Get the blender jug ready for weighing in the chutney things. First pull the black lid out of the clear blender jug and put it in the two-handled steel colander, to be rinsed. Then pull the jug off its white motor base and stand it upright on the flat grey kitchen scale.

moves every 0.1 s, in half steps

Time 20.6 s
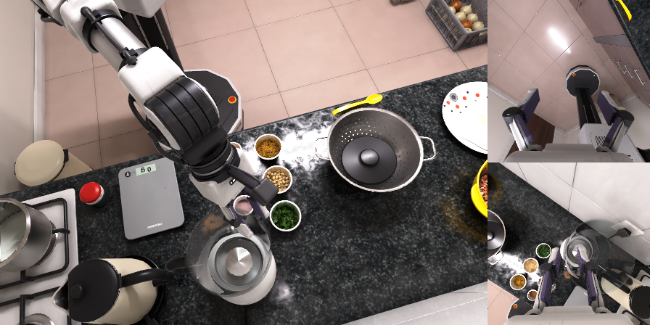C567 R496626280533586461437489423030e427580362 L557611476500600500449500414096e489547516

R498504506
R500516508
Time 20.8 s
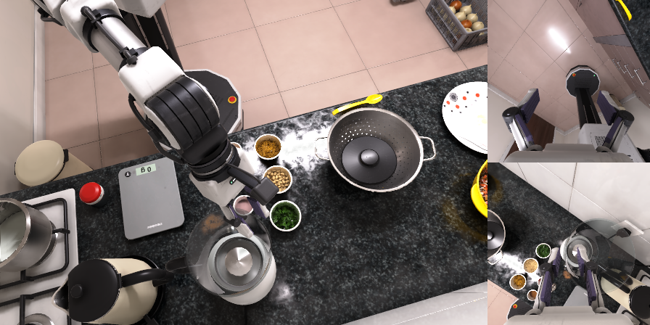C567 R497627280533586461437489423030e427580362 L557611476500600500449500414096e489547516

R503528512
R505540514
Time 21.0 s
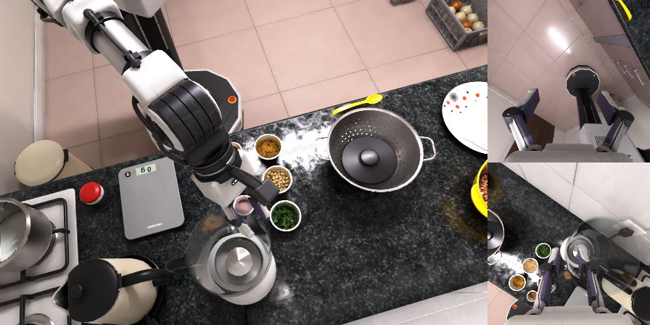C567 R497629281533586461437489423030e427579362 L557611476500600500449500414096e489547516

R505540514500500500503
R503530510
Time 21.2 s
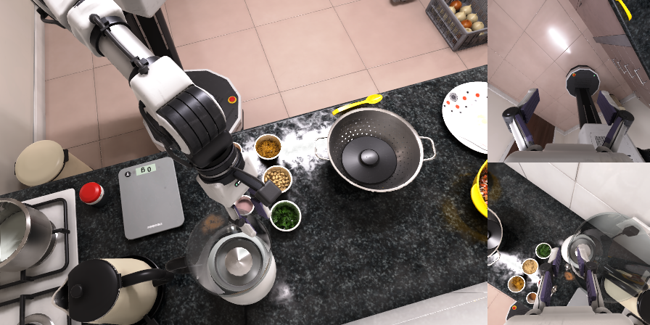C567 R498634282533586461437489423030e427580362 L557611476500600500449500414096e489547516

R498518506
R496506504500500498495
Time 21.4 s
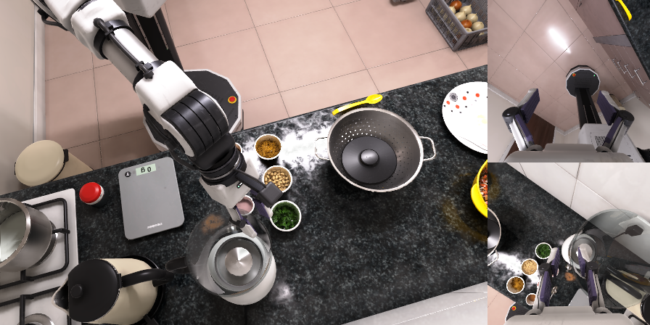C567 R498636282533586461437489423033e427580362 L557611476500600500449500414096e489547516

hold
R498496506500500500500
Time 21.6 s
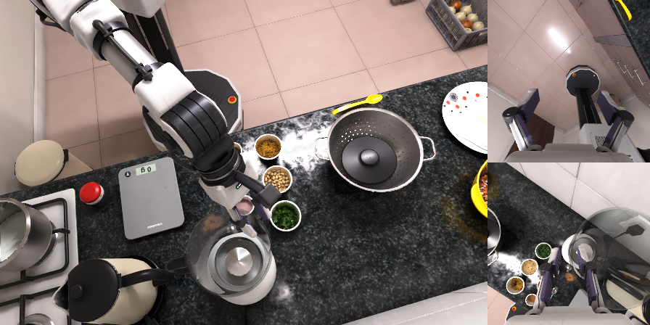C567 R498637282533586461437489423028e427580362 L557611476500600500449500414096e489547516

R498496506500500500472
hold
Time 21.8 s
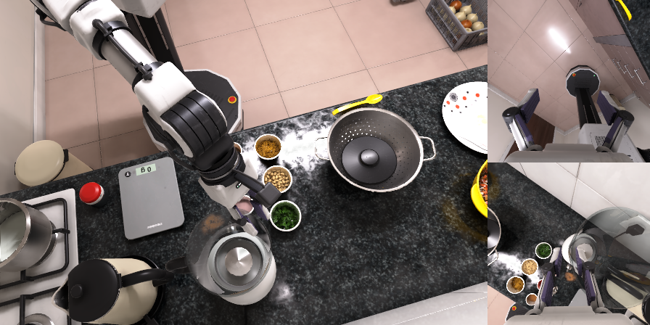C567 R498636282533586461437489423017e427580362 L557611476500600500449500414096e489547516

R500498504500500500500
hold
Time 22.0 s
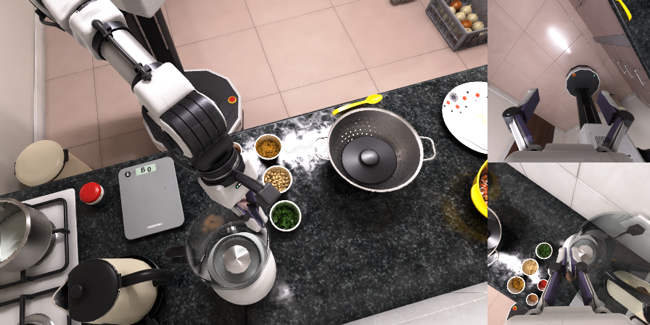C567 R498636282533586461437490423006e427580362 L557611476500600500449500414096e489547516

hold
hold
hold
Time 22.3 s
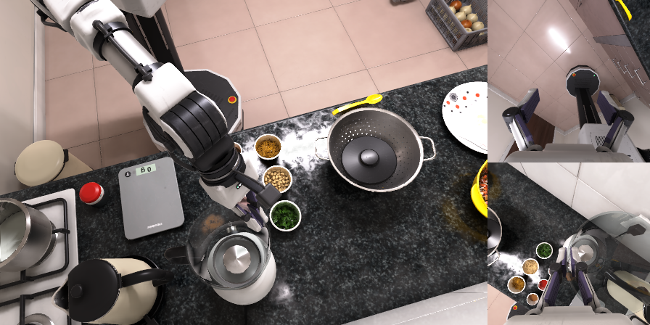C567 R498637282533586462437490423006e427580362 L557611476500600500449500414096e489547516

hold
R498500502
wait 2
R498494504
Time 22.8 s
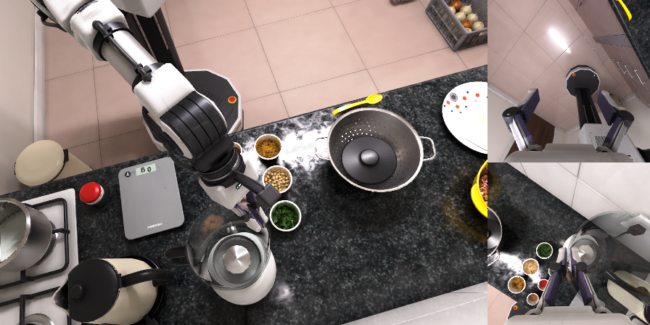C567 R498637282533586462437490423006e427580362 L557611476500600500449500414096e489547516

R498484504
R498466504
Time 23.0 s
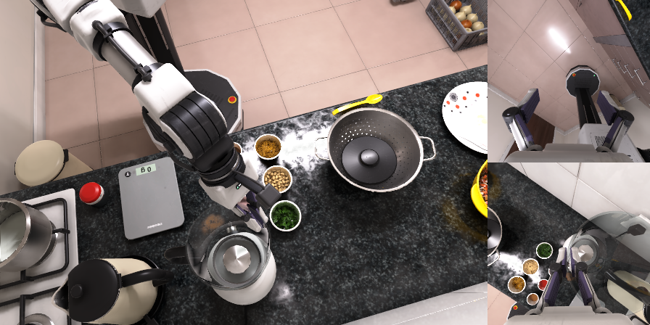C567 R498636282533586462437491423006e427580362 L557611476500600500449500414096e489547516

R498448504
R496444506
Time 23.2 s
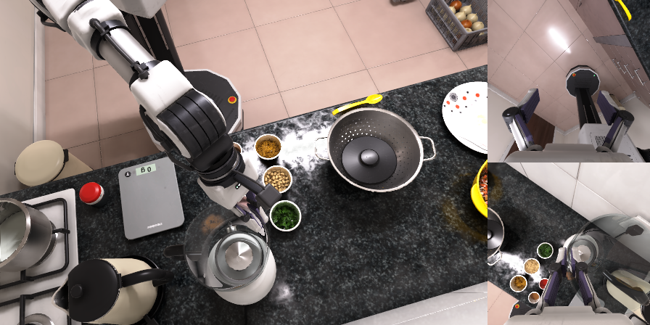C567 R498633281534587463437491423007e427579362 L557611475500600501449500414096e489547516

R496448508
R496466508
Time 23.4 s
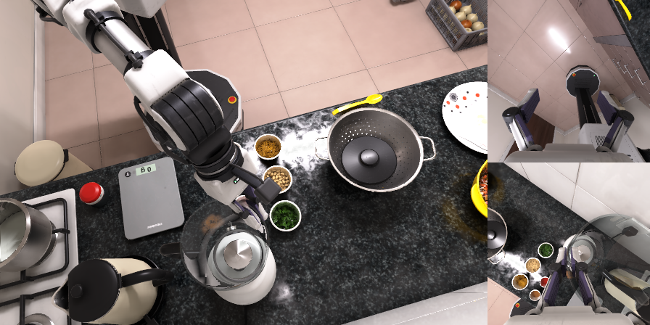C567 R498628282534586463437491423007e427579363 L557610476500600500449500414096e489547516

hold
hold
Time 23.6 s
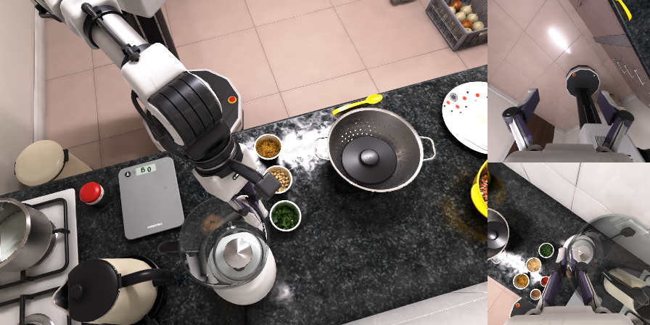C567 R498627282534586462437491423007e427578363 L557611476500600500449500414096e489547516

hold
R496492506496500504500
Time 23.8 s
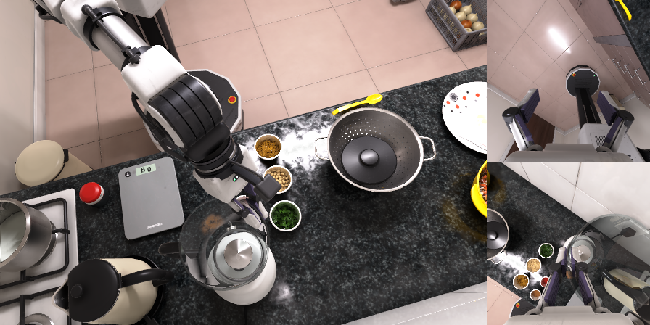C567 R498627282534586462437491423007e427578363 L557611476500600500449500414096e489547516

hold
hold
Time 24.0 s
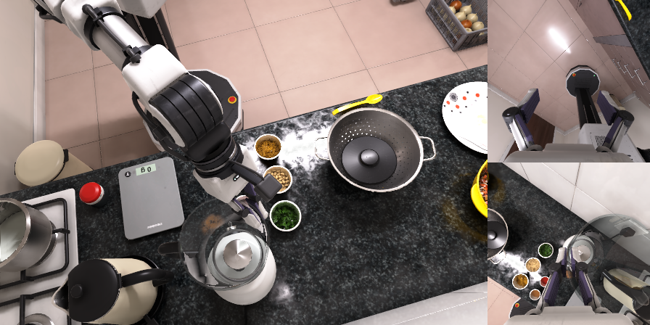C567 R498627282533586462437490423007e427578363 L557611476500600500449500414096e489547516

R483492513496506502500
R463494522496514504500
